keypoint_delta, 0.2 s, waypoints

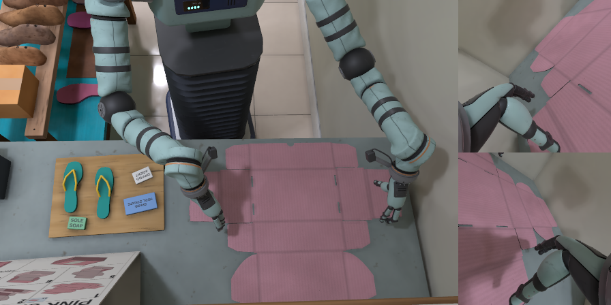R -13 923 177, -4 100 6, 55 7 -83, 81, tips 13 -10 103, 18 89 104, 3 90 105. L 436 924 201, -1 100 7, -10 -7 99, 81, tips 13 10 103, 18 -89 104, 3 -90 105. Base. Camera 981, 3 94 34, 100 -4 0

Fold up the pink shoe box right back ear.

R500529492499500499500500499t500500500i500500500 L500527492500501499500500499 B500500500
